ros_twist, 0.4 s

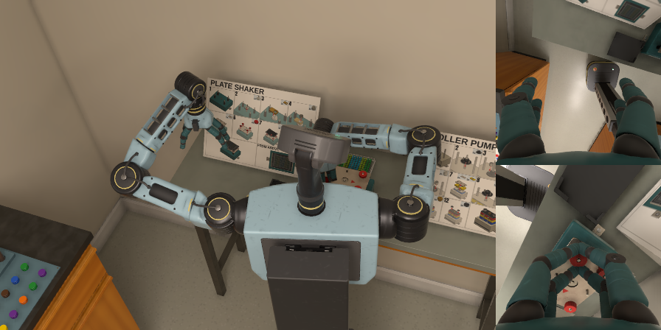R 435 -7 102, 0 0 -100, 93 36 -1, 0, tips 19 -2 129, 19 4 130, -19 3 130, -19 -3 129. L 379 347 345, 0 0 -100, 0 -100 0, 112, tips 19 66 131, 19 -66 131, -19 -66 131, -19 66 131. Base. Camera -830 -96 1638, 64 17 -75, 12 -99 -12

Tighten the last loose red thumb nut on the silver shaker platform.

right_twist: {linear: {x: -0.001, y: 0.000, z: 0.000}, angular: {x: -0.01, y: -0.01, z: -2.17}}
right_gripper: {position: 0.000}
right_thumb: {thumb_x: 0.001, thumb_y: 0.006, thumb_z: -0.009}
right_index: {index_x: 0.000, index_y: -0.005, index_z: -0.016}
right_middle: {middle_x: 0.000, middle_y: -0.005, middle_z: -0.016}
right_ring: {ring_x: 0.000, ring_y: 0.005, ring_z: -0.015}
left_twist: {linear: {x: 0.000, y: 0.000, z: 0.000}, angular: {x: 0.00, y: 0.00, z: 0.00}}
left_gripper: {position: 0.112}
left_thumb: {thumb_x: 0.000, thumb_y: 0.000, thumb_z: 0.000}
left_index: {index_x: 0.000, index_y: 0.000, index_z: 0.000}
left_middle: {middle_x: 0.000, middle_y: 0.000, middle_z: 0.000}
left_ring: {ring_x: 0.000, ring_y: 0.000, ring_z: 0.000}
cmd_vel: {linear: {x: 0.000, y: 0.000}, angular: {z: 0.000}}
